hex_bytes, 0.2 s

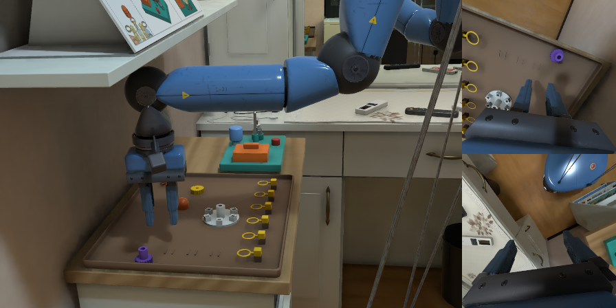R 352 324 1520, 0 100 0, -48 0 -88, 94. L -139 422 854, 1 100 1, -100 1 1, 30. Base. Camera 481, -2 34 94, 100 5 0

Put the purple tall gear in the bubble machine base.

8008008008008008000009AD8DB8457EC7EF7B4AD8800800800
